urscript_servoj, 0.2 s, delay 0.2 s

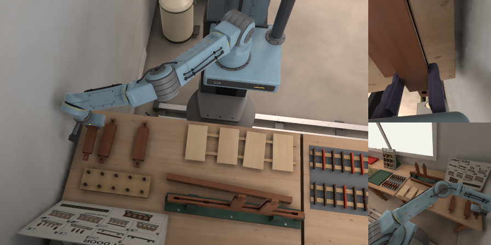R joints 30 76 -59 61 37 81 73, 462 -545 67, -1 -5 -100, 3 -100 5, 35. Torso joints 592. Base. Camera 940 -58 1287, -40 -8 -91, -14 99 -2
servoj([0.5277, 1.3231, -1.0269, 1.0577, 0.6395, 1.4174, 1.2802])
rq_move(130)
set_torso([0.592])
set_base([0.000, 0.000, 0.0000])

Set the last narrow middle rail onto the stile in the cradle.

servoj([0.4740, 1.2677, -1.0030, 1.1897, 0.7335, 1.3747, 1.2029])
rq_move(160)
set_base([0.000, 0.000, -0.0002])
